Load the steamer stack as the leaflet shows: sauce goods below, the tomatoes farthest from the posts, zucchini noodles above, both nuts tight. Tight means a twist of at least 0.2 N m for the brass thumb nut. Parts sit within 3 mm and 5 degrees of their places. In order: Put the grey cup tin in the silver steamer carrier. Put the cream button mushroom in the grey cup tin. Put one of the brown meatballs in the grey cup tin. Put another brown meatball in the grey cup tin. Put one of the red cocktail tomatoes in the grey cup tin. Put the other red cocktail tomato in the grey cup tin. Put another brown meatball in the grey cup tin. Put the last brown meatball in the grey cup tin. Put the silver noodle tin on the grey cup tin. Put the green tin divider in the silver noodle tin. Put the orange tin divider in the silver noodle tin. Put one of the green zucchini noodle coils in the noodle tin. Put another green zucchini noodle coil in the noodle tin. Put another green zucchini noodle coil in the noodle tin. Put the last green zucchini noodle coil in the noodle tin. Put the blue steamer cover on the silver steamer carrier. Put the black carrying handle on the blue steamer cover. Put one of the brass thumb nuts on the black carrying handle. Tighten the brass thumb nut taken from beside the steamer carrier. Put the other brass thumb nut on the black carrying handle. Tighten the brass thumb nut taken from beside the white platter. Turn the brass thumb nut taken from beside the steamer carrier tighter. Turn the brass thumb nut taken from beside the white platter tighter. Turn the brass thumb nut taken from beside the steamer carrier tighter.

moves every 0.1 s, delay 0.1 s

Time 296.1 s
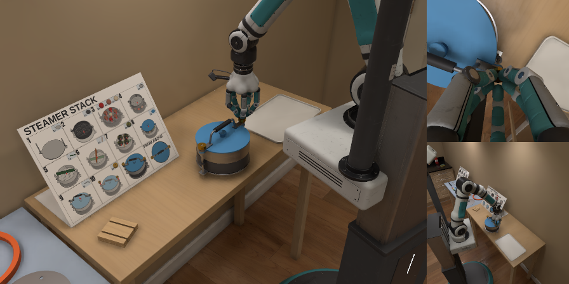C537 R521695545500600500585500553012t500486647i514496647m508511647r493511646l487496647e577557505

R501499500500448501500
R501499500500448500500
R502500500500449500500
R501500500500449500500
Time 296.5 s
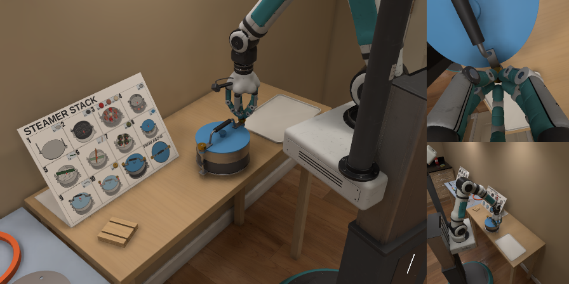C537 R521695545500600500522500597012t500486647i514496647m508511647r493511646l487496647e577557505

R502499499500448500500
R502499499500448500500
R501499500500449500500
R501499500500449500500
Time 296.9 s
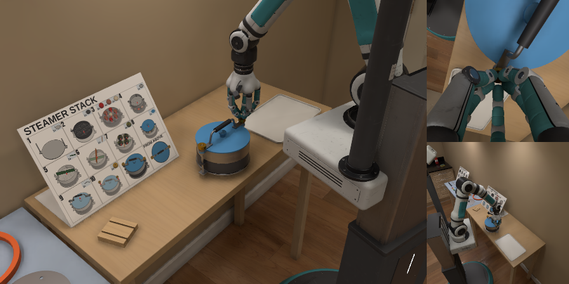C537 R521695545500600500447500585012t500486647i514496647m508511647r493511646l487496647e577557505

R501500500500448500500
R502500500500448500500
R502499500500448500500
R501499499500448500500
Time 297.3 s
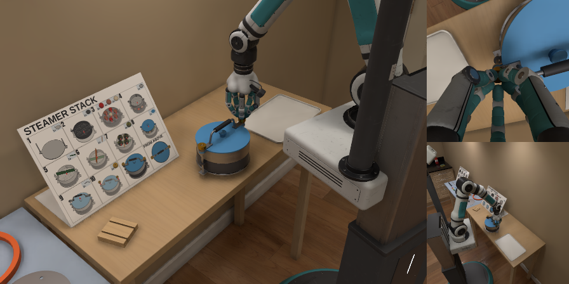C537 R521695545500600500402500522012t500486647i514496647m508511647r493511646l487496647e577557505

R501499499500449500500
R501499500500449500500
R502499500501448500500
R502501500501458500500
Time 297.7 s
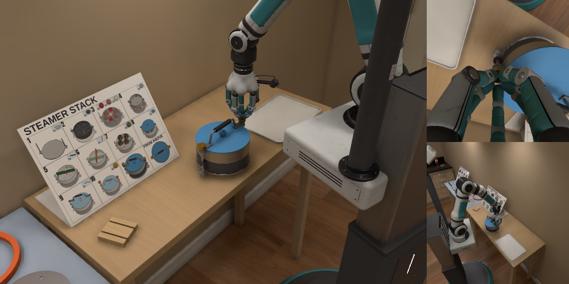C537 R521695545500600500415500447012t500486647i514496647m508511647r493511646l487496647e577557505

R501504500500479500500
R501506500
R502507500
R502506499500510501500i499500500
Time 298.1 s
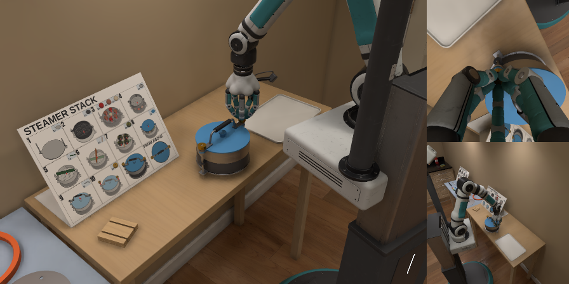C537 R521697545500600500434500425012t500486647i513496647m508511647r493511646l488496647e576557506

R502506499500531500500
R502506499499546500500
R501506499499552500500l500499500
R501506499500553500500
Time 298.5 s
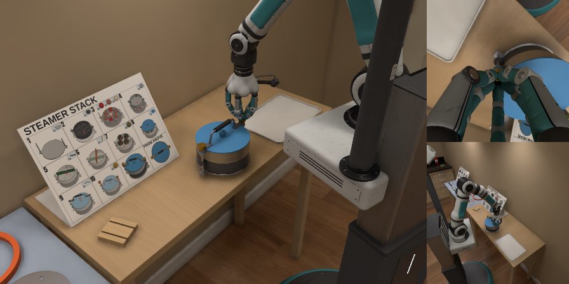C537 R521697545500600500406500465011t500486647i513495647m508511646r492511646l487496647e576557506

R501506499500553500500
R502506500499553500500
R502506500499553500500
R502506500500553500500l501499500
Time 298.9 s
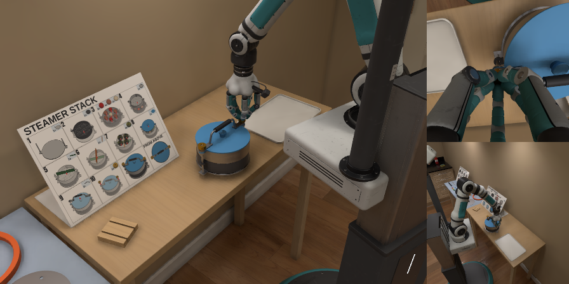C537 R521697545500600500409500542011t500486647i512495646m508510646r492511646l487496646e576558506

R502506500500553500500m500501500r499500500
R502506499500552500500i501501501m500501501r499500501
R502506500500552500500
R502506500500553501500i501501501
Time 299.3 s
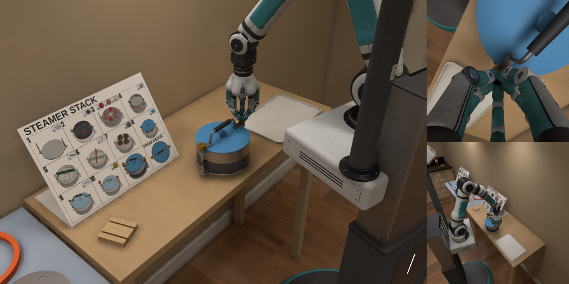C537 R521697545500600500465500594011t500486647i512495646m508511646r492511646l486496646e576558506

R502506499499553501500l501498501
R502506499499553500500i502502501m501502501
R502506499499553500500l502498501
R501506499500553500500
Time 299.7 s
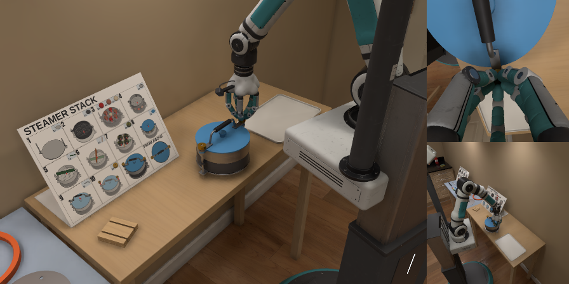C537 R521697545500600500541500591011t500486647i512495647m508510647r493511647l487497647e576557506

R501506500500553500500
R501506500499553500500l501497500
R501506500499553500500
R502506500500553500500r498500500l500496500
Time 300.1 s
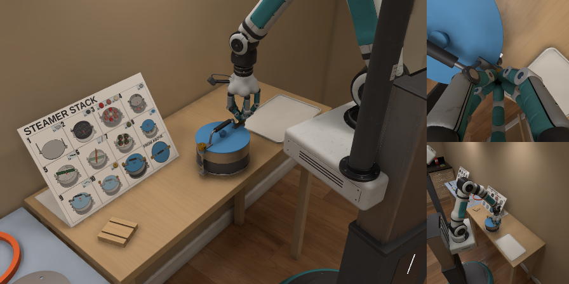C537 R521697545500600500594500535012t500486647i512496647m509510647r493511647l488497647e576558506

R502506499500553500500
R502505498500543500500i501501500m497504501r496499501
R502505498500523500500i499501499l498497501
R501505498m497506502r494498502
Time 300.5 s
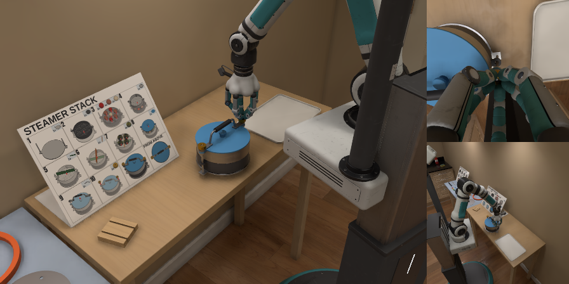C537 R521697546500600500595500470010t500486647i514495647m510508646r494511646l489496646e576558506

Ri499501499m497506502r494499502l497497502
Rm497507502
R500502497m497507502r493499502
R498496495r492499502l496498502
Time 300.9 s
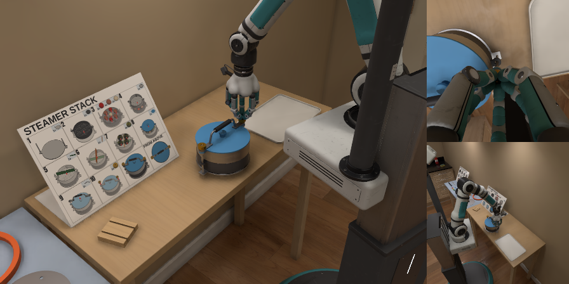C537 R521697545500600500595500468010t500486647i513496647m508510646r493510646l489495646e576558506

R495490491500495500500m498506502l496498502
R490485486500483501500m501500500r500501500l499501500
R488485483500472501500m502497500r504501500l501502500
R487488483500465500500m502496499r504501499l502502499
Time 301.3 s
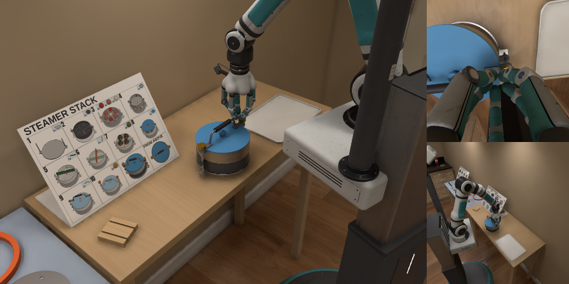C537 R517692540500600501600500491014t500486647i513496647m507514647r489510647l486495647e578556502

R487491484499462500500
R487493484499462500500
R488494484500462500500
R488496485500461500500
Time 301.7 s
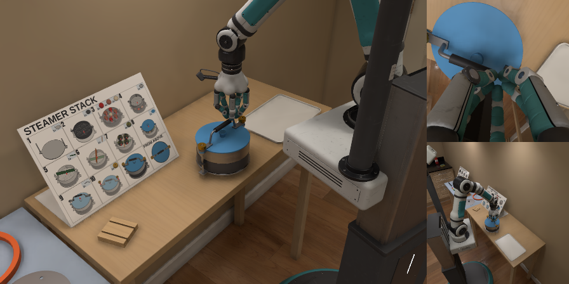C537 R511689533500600500588500547012t500486647i513496647m508512647r492511646l487496647e577556500

R488497485500461500500
R488497485499462500500
R489497485499462501500
R489498485500461501500
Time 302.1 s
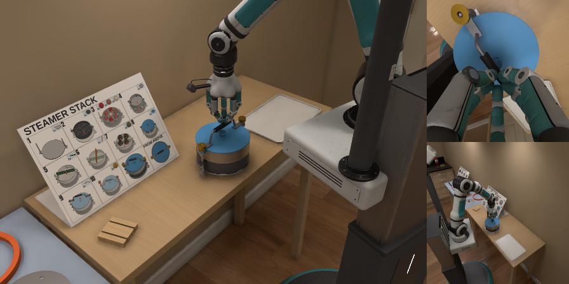C537 R505688526500600500547500588012t500486647i513496647m508512647r492511646l487496647e575556498

R488499485500461500500
R488499485500461500500
R488499485500461500500
R488499484500462500500
